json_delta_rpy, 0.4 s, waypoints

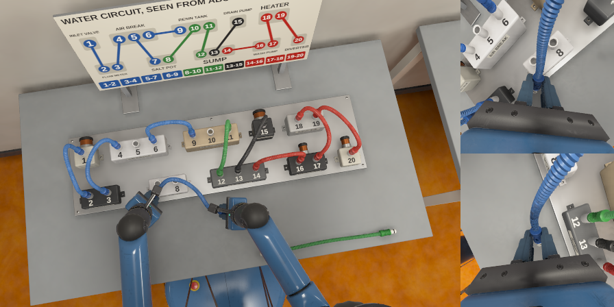R 354 -45 87, 19 35 -92, 97 -19 13, 20. L 432 177 107, 43 -11 -90, -75 -60 -29, 20. Base. Camera 269 -45 1361, 21 -4 -98, -17 -99 0

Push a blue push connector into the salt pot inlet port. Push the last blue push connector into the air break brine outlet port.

{"right": {"position": {"x": 58.2, "y": 97.8, "z": 15.8}, "rotation": {"roll": 22.1, "pitch": -3.7, "yaw": -3.8}, "grip": 0.00}, "left": {"position": {"x": 89.9, "y": 10.4, "z": 21.6}, "rotation": {"roll": -18.8, "pitch": -12.5, "yaw": 13.9}, "grip": 0.00}, "base": {"forward": 0.0, "left": -0.1, "turn_left": 0.0}}
